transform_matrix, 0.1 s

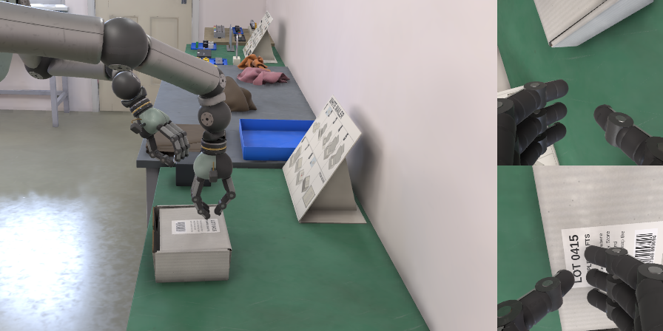R 598 5 122, 0 -1 -100, -100 -6 1, 10, tips 0 -14 145, 23 13 147, 0 13 146, -23 13 146. L 499 233 171, 57 -29 -77, -69 34 -64, 24, tips 0 22 145, 23 -20 146, 0 -20 147, -23 -20 147. Base. Camera 568 -1405 758, 8 93 -35, 100 -7 4
right matrix: 0.061 -0.998 -0.005 0.598 -0.998 -0.060 -0.007 0.005 0.007 0.005 -1.000 0.122; gripper: 0.010; thumb: 0.000 -0.014 0.145; index: 0.023 0.013 0.147; middle: 0.000 0.013 0.146; ring: -0.023 0.013 0.146
left matrix: -0.449 -0.689 0.569 0.499 -0.893 0.341 -0.293 0.233 0.007 -0.640 -0.769 0.171; gripper: 0.024; thumb: 0.000 0.022 0.145; index: 0.023 -0.020 0.146; middle: 0.000 -0.020 0.147; ring: -0.023 -0.020 0.147
base: 0.000 0.000 0.000

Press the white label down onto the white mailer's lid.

right matrix: 0.062 -0.998 0.001 0.599 -0.998 -0.062 -0.003 0.005 0.003 -0.001 -1.000 0.103; thumb: 0.000 -0.015 0.145; index: 0.023 0.013 0.146
left matrix: -0.450 -0.689 0.569 0.498 -0.893 0.342 -0.292 0.233 0.007 -0.639 -0.769 0.171; gripper: 0.025; index: 0.023 -0.019 0.147; ring: -0.023 -0.020 0.146
